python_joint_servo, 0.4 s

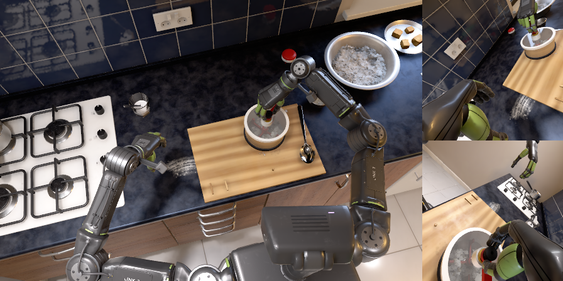R joints 89 29 -73 59 116 -89 -66, 559 -134 161, -1 1 -100, -14 99 1, 27, tips 15 25 125, 24 67 126, 7 68 126, -10 40 66, -22 39 60. L joints 92 70 -63 108 95 -78 10, 462 283 238, 0 -5 -100, -86 51 -3, 73, tips 15 -2 125, 21 -90 125, 4 -91 125, -13 -91 121, -28 -90 109. Torso joints 388. Base. Camera -39 186 1263, 44 -7 -89, -25 -97 -4
right.servo_j([1.560, 0.508, -1.275, 1.026, 2.019, -1.558, -1.146])
right.gripper.move(0.027)
right.move_thumb(0.015, 0.025, 0.125)
right.move_index(0.024, 0.067, 0.126)
right.move_middle(0.007, 0.068, 0.126)
right.move_ring(-0.010, 0.040, 0.066)
right.move_little(-0.022, 0.039, 0.060)
left.servo_j([1.598, 1.224, -1.107, 1.889, 1.662, -1.360, 0.177])
left.gripper.move(0.073)
left.move_thumb(0.015, -0.002, 0.125)
left.move_index(0.021, -0.090, 0.125)
left.move_middle(0.004, -0.091, 0.125)
left.move_ring(-0.013, -0.091, 0.121)
left.move_little(-0.028, -0.090, 0.109)
torso.move(0.388)
base.move(0.000, 0.000, 0.000)

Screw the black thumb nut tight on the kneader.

right.servo_j([1.564, 0.680, -1.329, 1.375, 1.832, -1.235, -0.517])
right.gripper.move(0.006)
right.move_thumb(0.016, 0.039, 0.121)
right.move_index(0.023, 0.059, 0.124)
right.move_middle(0.006, 0.060, 0.123)
right.move_ring(-0.010, 0.040, 0.063)
right.move_little(-0.021, 0.039, 0.057)
left.servo_j([1.595, 1.226, -1.107, 1.892, 1.662, -1.357, 0.177])
left.move_thumb(0.015, -0.003, 0.124)
left.move_index(0.021, -0.091, 0.125)
left.move_middle(0.004, -0.090, 0.125)
left.move_little(-0.028, -0.090, 0.108)
torso.move(0.390)
